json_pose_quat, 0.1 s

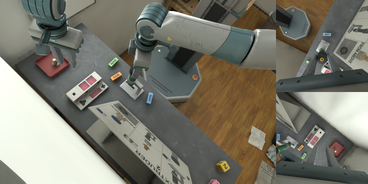R 755 -301 978, 0 0 -100, 41 -91 0, 34. L 599 -106 950, 0 0 -100, 85 53 0, 42. Camera 919 11 1543, -39 -8 -92, -59 78 18
{"right": {"position": [0.755, -0.301, 0.978], "rotation": [0.000, -0.978, -0.208, 0.000], "gripper": 0.034}, "left": {"position": [0.599, -0.106, 0.950], "rotation": [0.002, -0.483, -0.875, 0.000], "gripper": 0.042}}

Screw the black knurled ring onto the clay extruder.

{"left": {"position": [0.599, -0.106, 0.947], "rotation": [0.002, -0.485, -0.874, 0.000], "gripper": 0.032}}
